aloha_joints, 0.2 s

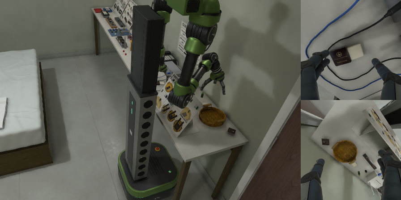R joints -30 -20 138 -38 -98 -122, 336 -153 322, 2 0 -100, -77 64 -1, 126, tips 0 -75 146, 12 74 147, -12 74 147. L joints 66 -11 84 38 -88 65, 250 433 51, 1 0 -100, 74 -67 1, 103, tips 0 61 146, 12 -60 147, -12 -59 147. Torso joints 843. Base. Camera -612 -1136 1208, 35 70 -62, 92 -38 8
[1.153, -0.184, 1.459, 0.665, -1.543, 1.138, 0.82, 0.000, 0.061, 0.146, 0.012, -0.060, 0.147, -0.012, -0.059, 0.147, -0.517, -0.352, 2.405, -0.659, -1.711, -2.134, 1.00, 0.000, -0.075, 0.146, 0.012, 0.074, 0.147, -0.012, 0.074, 0.147, 0.843, 0.000, 0.000, 0.000]

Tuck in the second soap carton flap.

[1.183, -0.247, 1.517, 0.726, -1.340, 1.375, 0.82, 0.000, 0.061, 0.146, 0.012, -0.060, 0.147, -0.012, -0.060, 0.147, -0.519, -0.357, 2.407, -0.658, -1.723, -2.139, 1.00, 0.000, -0.075, 0.146, 0.012, 0.074, 0.147, -0.012, 0.074, 0.147, 0.843, 0.000, 0.000, 0.000]
